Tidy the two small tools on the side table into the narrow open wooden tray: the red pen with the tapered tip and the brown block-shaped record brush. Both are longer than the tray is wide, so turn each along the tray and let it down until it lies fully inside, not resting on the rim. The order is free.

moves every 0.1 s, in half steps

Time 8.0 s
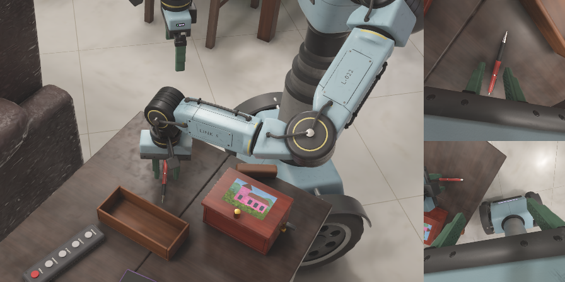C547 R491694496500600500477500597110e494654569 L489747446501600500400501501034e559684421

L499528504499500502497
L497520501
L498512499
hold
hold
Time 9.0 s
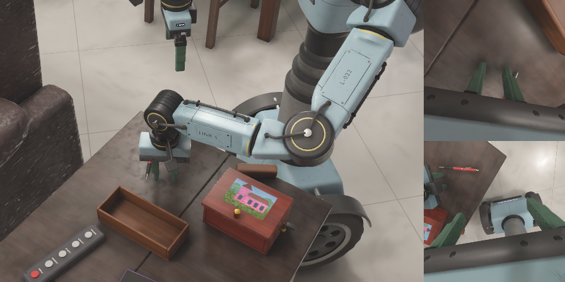C547 R491694496500600500477500597110e494654569 L488748447500600500400500502031e558685422

L493480516500502500503
L487482525500504500500
L483484532
L477490537500502500500
L477496537500502500500
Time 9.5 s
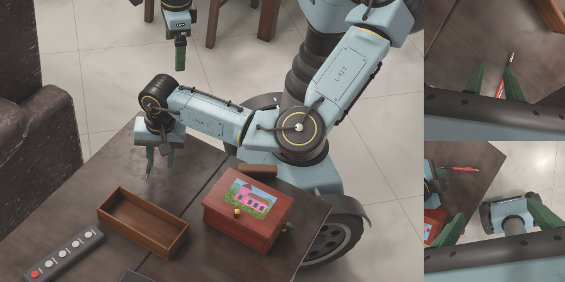C547 R491694496500600500477500597110e494654569 L484744454500600500400500504034e554684425

L478500535500504500500
L481504532
L484508529500502500503
L486510525500502500500
L491508516
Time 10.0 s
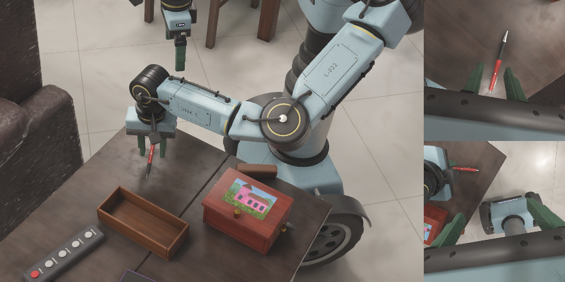C547 R491694496500600500477500597110e494654569 L479745462500600500400500506037e548685432

L497506510
hold
hold
hold
L498506499500500500497
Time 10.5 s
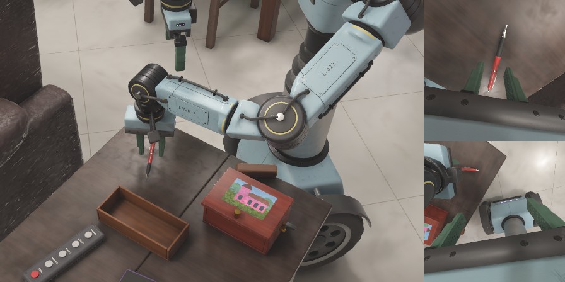C547 R491694496500600500477500597110e494654569 L479746463500600500400500507037e547686433

L498514499500500500493
L499524502
L499528502500502500500
L499524502
L500516500
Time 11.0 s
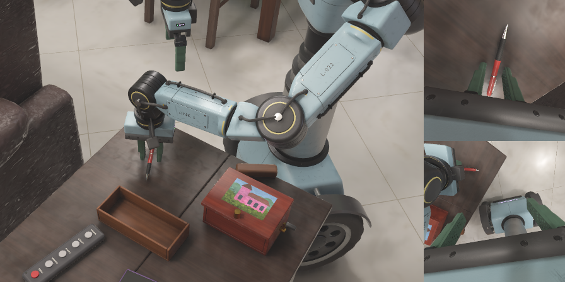C547 R491694496500600500477500597110e494654569 L478751463500600500400500507030e547687435

hold
hold
hold
L500504500500500500497
hold
L500504500500500500497
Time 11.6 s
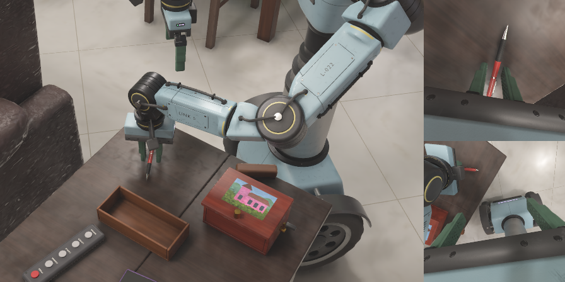C547 R491694496500600500477500597110e494654569 L478752463500600500400500507026e547687435

L499504502500500500497
hold
L500504500500500500497
hold
L500504500500500500497
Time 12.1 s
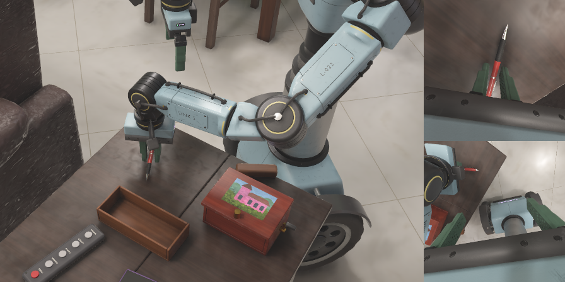C547 R491694496500600500477500597110e494654569 L478752463500600500400500507017e547687435

hold
L500504500500500500497
hold
L500504500500500500497
hold
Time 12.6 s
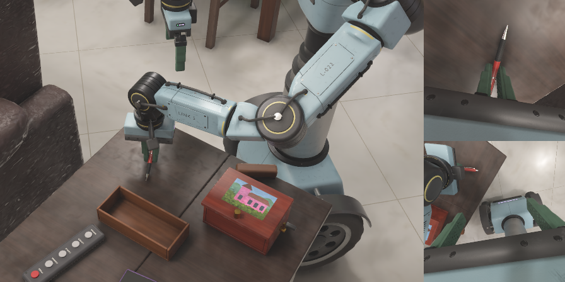C547 R491694496500600500477500597110e494654569 L478752463500600500400500507011e547687435

L500504500500500500497
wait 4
L500500500
L500494500
L500484500
L501474498
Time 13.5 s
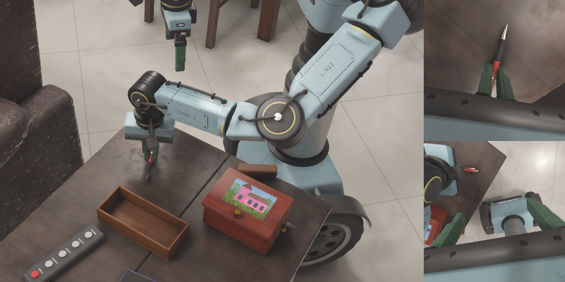C547 R491694496500600500477500597110e494655569 L478750463500600500400500507009e547687434

L499466496
L499460491500498500500
L500456487500486500500
L499454483500474500500
L499454470500468500500
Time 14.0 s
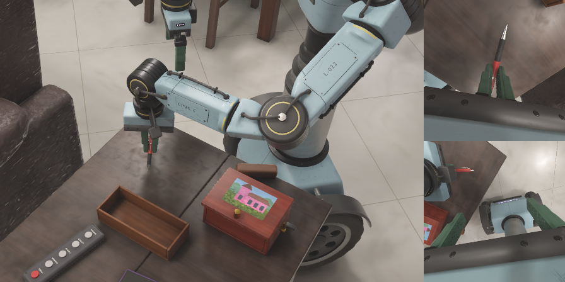C547 R491694496500600500477500597110e494654569 L478741461500600500400500500009e547684431

L499456458500468500500
L500464449501468498500
L500474448501468498500
L500486449500468500500
L500496449500468500500
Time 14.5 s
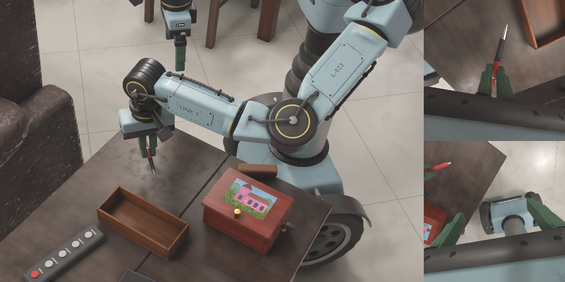C547 R491694496500600500477500597110e494654569 L478731448500600500405500467009e550681425

L499500445500468500500
L498500441500468500500
L497500438500468500500
L496502440500468500500
L496500442500468500500
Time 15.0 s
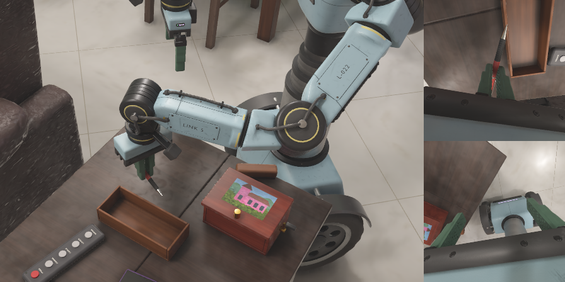C547 R491694496500600500477500597110e494654569 L478731434500600501418501443009e552679422

L497500444500468500500
L497504446497468501500
L498510449498470499500
L500514456500472500500
L500516462500476500500
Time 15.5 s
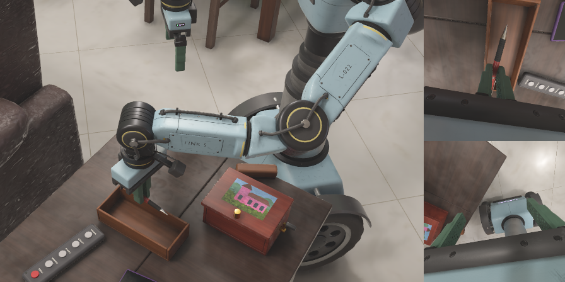C547 R491694496500600500477500597110e494654569 L477733418500600501440501420009e552677421

L501516471500484500500
L499512479499490502500
L499508485
L499504489
L499502496
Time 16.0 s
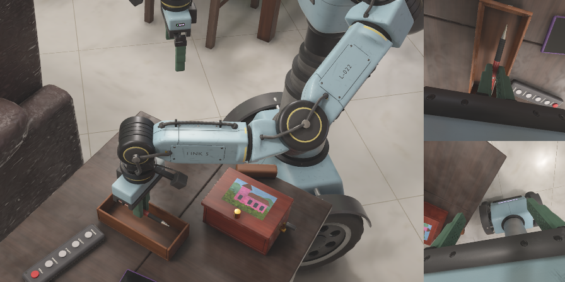C547 R491694496500600500477500597110e494654569 L477736412500600500448500415009e552677421

hold
hold
hold
L502504501
L503508499
L501514496
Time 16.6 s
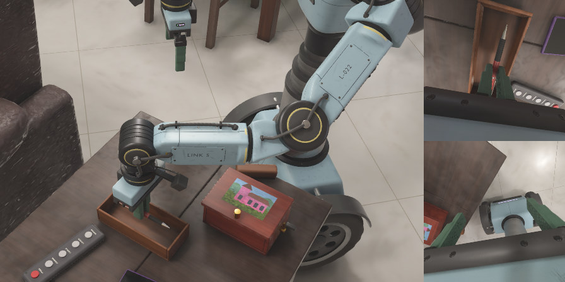C547 R491694496500600500477500597110e494654569 L478737412500600500447500415009e552678421

L499520497
L499528497501500498500
L499534497
L498536499
L500538500
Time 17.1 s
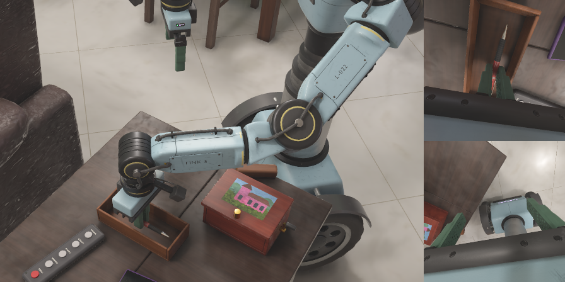C547 R491694496500600500477500597110e494654569 L477746411501600501447501415009e550679424

L501532498
L501526498
L501518498
L501510498
hold
L500504500
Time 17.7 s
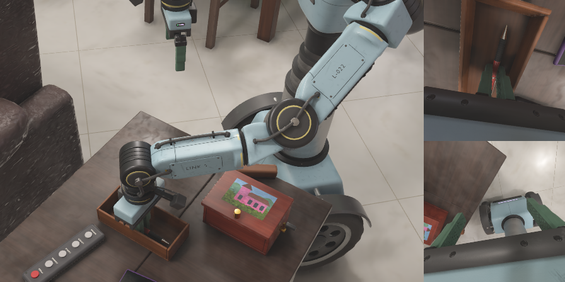C547 R491694496500600500477500597110e494654569 L477750411500600500447501415009e549681427

hold
hold
L500504500500500500509
hold
hold
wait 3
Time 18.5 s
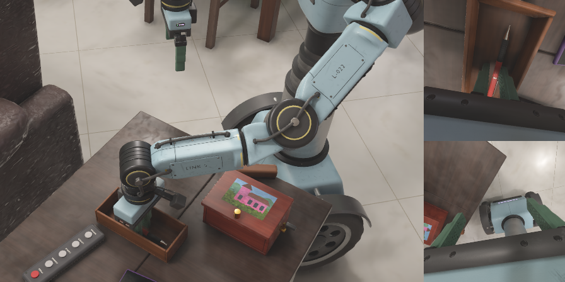C547 R491694496500600500477500597110e494654569 L477750411500600500447500415018e549681426

L502496501
L500488500
L500472500
L500458500
L500452500
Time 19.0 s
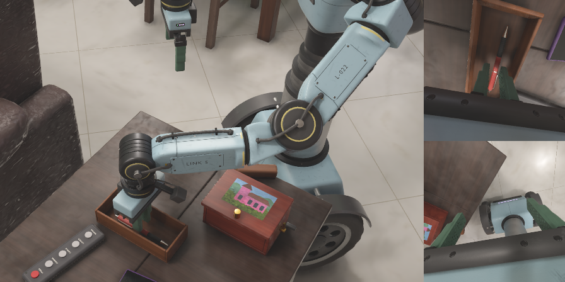C547 R491694496500600500477500597110e494654569 L477744411500600500447500415018e550680424

L500454500
L500464500e502482488
L498478499
L498490499
hold
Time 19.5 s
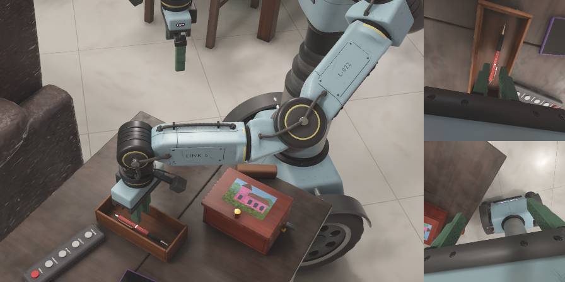C547 R491694496500600500477500597110e494654569 L477737411500600500447501415018e551676422

hold
L503496503
L506488506500502500500
L513478511500506500500
L518472516500510500513
L528468524500516500500
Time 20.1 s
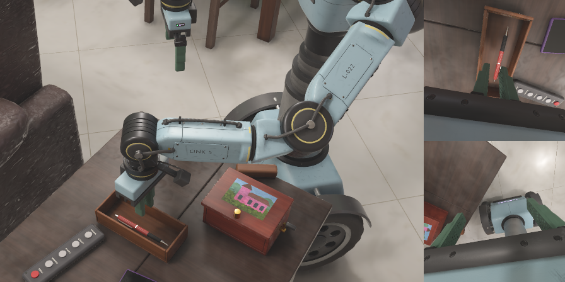C547 R491694496500600500477500597110e494654569 L479733413500600500445500417018e554677419

L536466531501522498527
L546466540501528498500
L551468550500532500515
L557476552500534500500
L561482552501534498515
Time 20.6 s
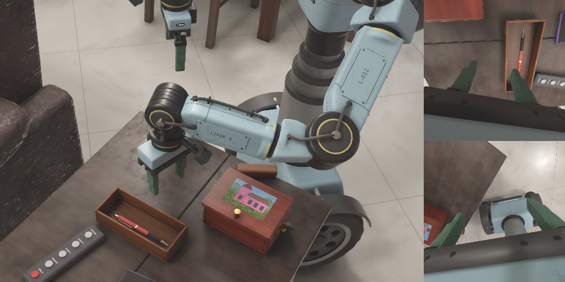C547 R491694496500600500477500597110e494654569 L492724425500600499424500435060e566677412

L565488553503534499500
L569492554503534499515
L571496555501534498500
L572500555501534498515
L571500553503534499500
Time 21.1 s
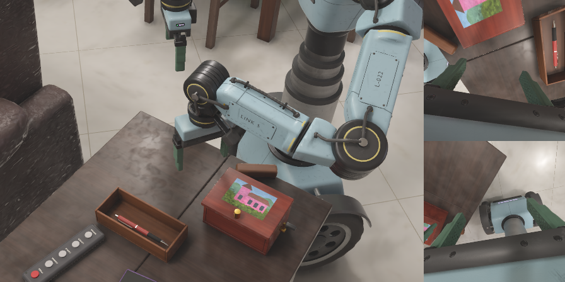C547 R491694496500600500477500597110e494654569 L508722438500600499409500459096e577676407

L571500546503532499507
L571504540500532500500
L570510536500534500500
L568522529501534498500
L567534522501528498500
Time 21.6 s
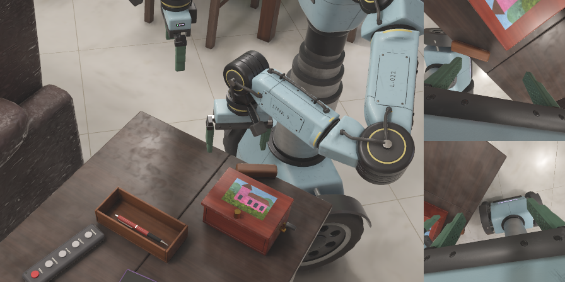C547 R491694496500600500477500597110e494654569 L529724450500600499400500492110e588674404

L558546517503516499500
L549550512502506501500
L537546508500502500500
L527538507
L517526506
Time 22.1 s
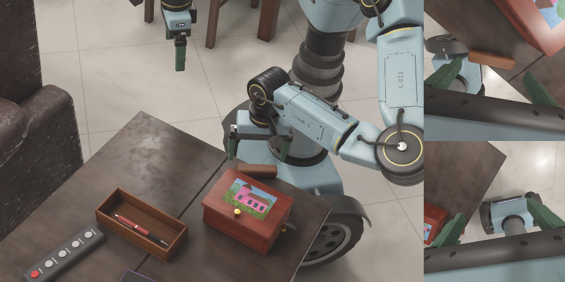C547 R491694496500600500477500597110e494654569 L542736453500600500400500500110e597673403

L510516503
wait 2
L500500500
hold
L500502500
L498510499
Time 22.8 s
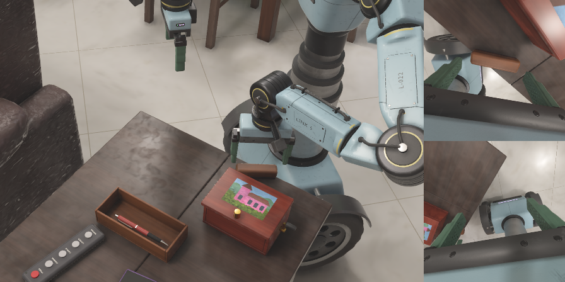C547 R491694496500600500477500597110e494654569 L543738454500600500400500500110e598674403

L496520499
L496526501
L497524501
L499514502
hold
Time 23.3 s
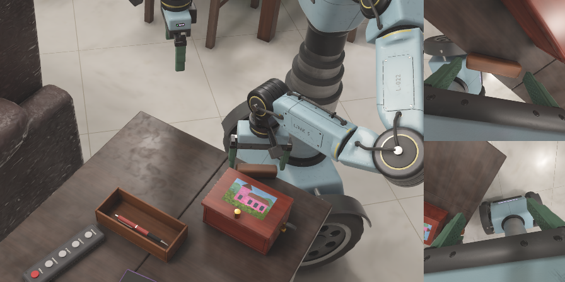C547 R491694496500600500477500597110e494654569 L542744454500600500400500500110e597677405

hold
hold
L500506500
L499512502499500502500
L500522500
L501526498500502500500
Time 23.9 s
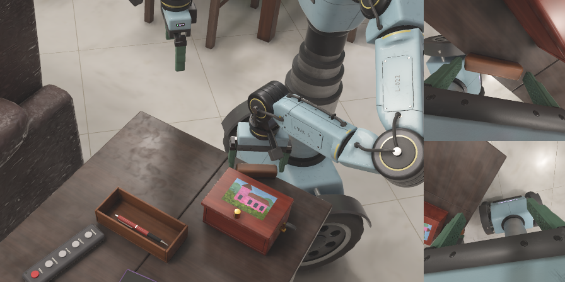C547 R491694496500600500477500597110e494654569 L542746454500600500400500500110e598678405

L500522500500502500500
L498514499
L500508500
hold
L500500500
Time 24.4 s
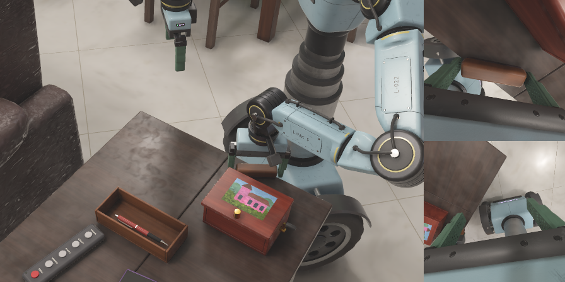C547 R491694496500600500477500597110e494654569 L542750454500600500400500501110e598679406

hold
L500500500500500500497
L500500500
L500500500500500500497
hold
L500500500500500500497
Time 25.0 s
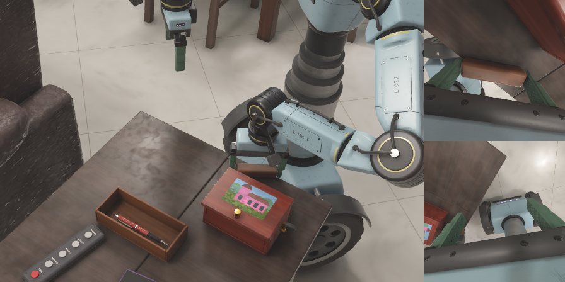C547 R491694496500600500477500597110e494654569 L542750454500600500400500501104e598679406

hold
L500500500500500500497
hold
L500500500500500500497
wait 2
L500496500
L500490500
L498480499
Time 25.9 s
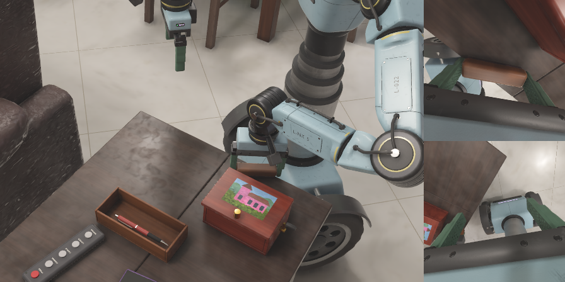C547 R491694496500600500477500597110e494654569 L542749454500600500400500501100e598679406

L497470501
L499460504
L496450505
L487440502
L475432500
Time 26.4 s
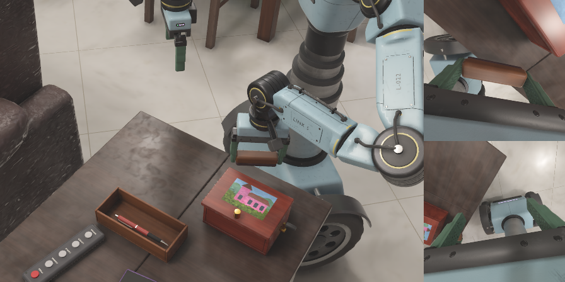C547 R491694496500600500477500597110e494654569 L541737454499600500400499501100e596675404

L461434498500506500500
L447442493500514500500
L441458487500518500500
L439472482500518500500
L436482477500518500500
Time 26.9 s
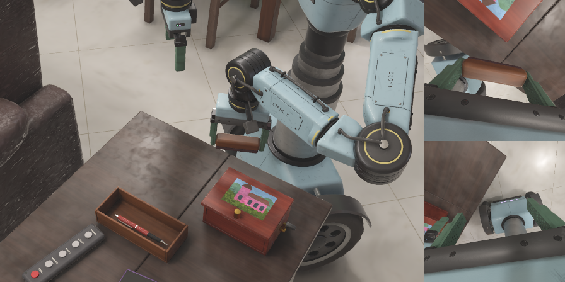C547 R491694496500600500477500597110e494654569 L527724452500600500401500513100e585675405

L432486471500518500500
L429492466500516500500
L429496460500516500500
L432498457499518502500
L437500456499518502500
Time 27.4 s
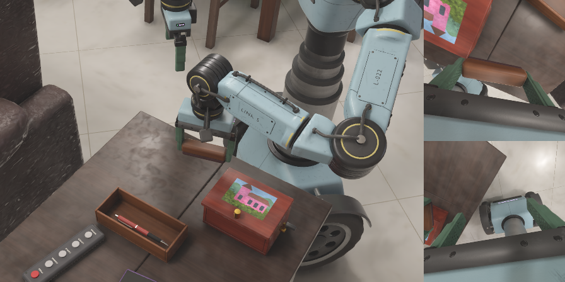C547 R491694496500600500477500597110e494654569 L508721442500600500404500529100e574675407

L440504453497518501500
L442508447498518499500
L443514443500518500500
L443520441499518502500
L448524445499516502500
